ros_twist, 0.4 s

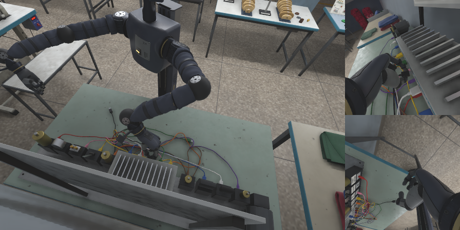R 655 -242 154, -24 91 -34, 9 -33 -94, 10, tips 18 29 107, 18 65 108, 6 43 74, -10 41 66, -22 40 59. L 514 452 116, 25 20 -95, 41 -91 -9, 2, tips 15 -36 124, 26 -60 126, 7 -45 62, -10 -43 56, -22 -41 51. Base. Camera 685 676 862, -46 -34 -82, -65 76 5

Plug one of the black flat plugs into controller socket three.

right_twist: {linear: {x: 0.000, y: 0.000, z: 0.000}, angular: {x: 0.00, y: 0.00, z: 0.00}}
right_gripper: {position: 0.011}
right_thumb: {thumb_x: 0.000, thumb_y: 0.000, thumb_z: 0.000}
right_index: {index_x: 0.000, index_y: 0.000, index_z: 0.000}
right_middle: {middle_x: 0.000, middle_y: 0.000, middle_z: 0.000}
right_ring: {ring_x: 0.000, ring_y: 0.000, ring_z: 0.000}
right_little: {little_x: 0.000, little_y: 0.000, little_z: 0.000}
left_twist: {linear: {x: 0.000, y: -0.001, z: -0.001}, angular: {x: 0.00, y: 0.00, z: 0.00}}
left_gripper: {position: 0.000}
left_thumb: {thumb_x: 0.003, thumb_y: -0.001, thumb_z: 0.000}
left_index: {index_x: 0.001, index_y: 0.004, index_z: -0.002}
left_middle: {middle_x: 0.000, middle_y: 0.000, middle_z: 0.000}
left_ring: {ring_x: 0.000, ring_y: 0.000, ring_z: 0.000}
left_little: {little_x: 0.000, little_y: 0.000, little_z: 0.000}
cmd_vel: {linear: {x: 0.000, y: 0.000}, angular: {z: 0.000}}
